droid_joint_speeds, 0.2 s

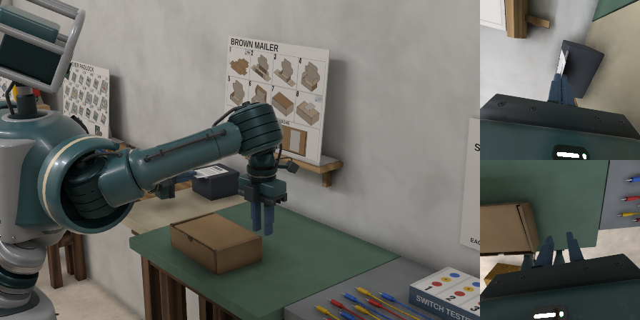R joints 114 36 -125 97 108 -69 45, 482 -187 134, 0 0 -100, 12 -99 0, 26. L joints 77 51 -122 71 -60 -42 72, 674 380 77, 100 -8 -5, -5 0 -100, 0. Torso joints 373. Base. Camera -481 -1338 768, 59 75 -30, 78 -62 -2

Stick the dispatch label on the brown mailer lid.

[0.00, 0.00, 0.00, 0.00, 0.00, 0.00, 0.00, 0.76, 0.01, 0.02, 0.00, 0.04, 0.01, 0.00, -0.02, 1.00, 0.000, 0.000, 0.000, 0.00]
